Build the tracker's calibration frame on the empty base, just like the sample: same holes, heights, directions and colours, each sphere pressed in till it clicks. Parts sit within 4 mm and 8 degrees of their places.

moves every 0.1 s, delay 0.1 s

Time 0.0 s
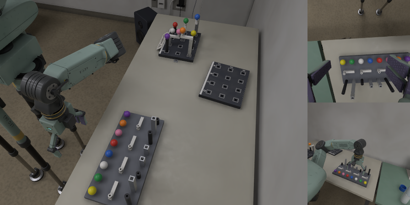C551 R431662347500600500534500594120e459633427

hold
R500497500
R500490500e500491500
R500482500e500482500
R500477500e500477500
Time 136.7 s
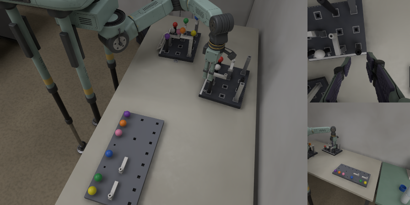C551 R560679438501600500447500415042e528634521

R461502459500513500500e514499471
R461502459500513500500e513496469
R462502460500512501500e512495468
R461503459499512501500e512497463
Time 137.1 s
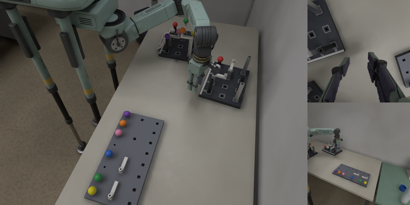C551 R543679420501600500432501427044e534633509

R462502460499513500500e511498461
R462502460500513500500
R462502460500512501500
R462502459499512501500
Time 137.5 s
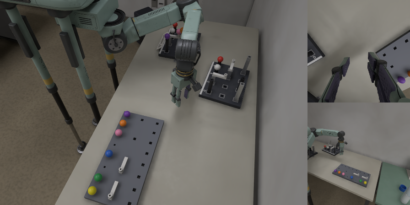C551 R528680405501600500420501440044e538631491

R462503459499513500500
R462503460500513500500
R461502459499513500500
R461502459499512501500
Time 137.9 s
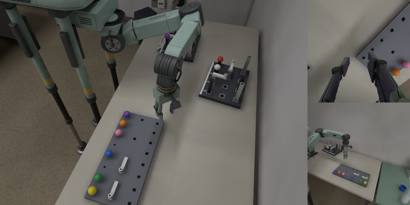C551 R509682385501600501409501458044e539629470

R463503460499512501500
R461503459499513500500
R462503460500512500500e483505449
R462504460500512500500
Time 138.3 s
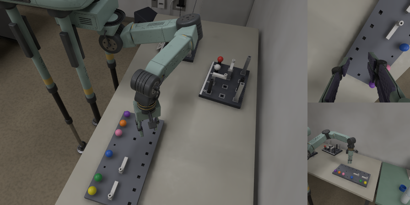C551 R494683370500600500404500473044e534629447

R462505460499513500500
R461505459499513500500
R462506460499512500500
R461507459499513500500
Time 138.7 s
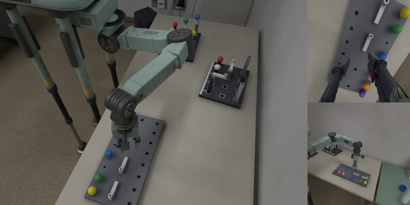C551 R475685351500600501400500494044e523631426

R461508459499513500500
R463509460499512500500
R463511460499512500500
R466514463498511500500
